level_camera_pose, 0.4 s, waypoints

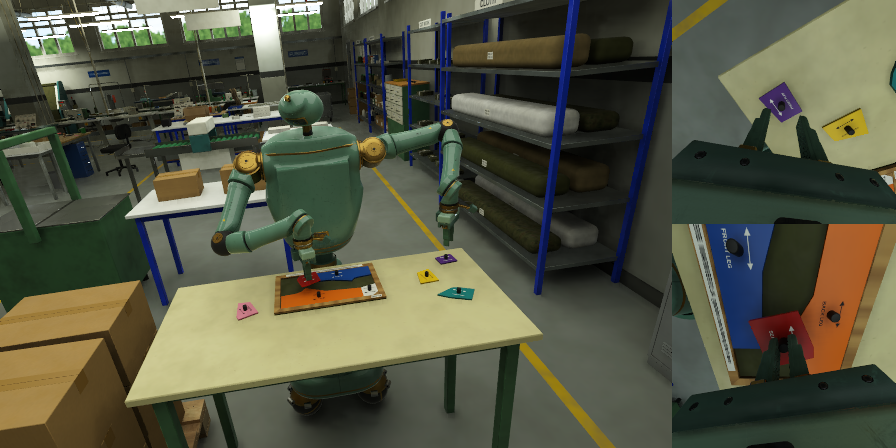R -169 710 1219, 0 100 0, 35 0 -94, 13. L 366 679 1344, 0 100 0, -54 0 -84, 37. Base. Camera 768, -4 39 92, 100 9 0
R458678555500600500535500406013 L591670586500600500446500416037 B500500500

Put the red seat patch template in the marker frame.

R497678555500600500518500402000 L592670586500600500446500416037
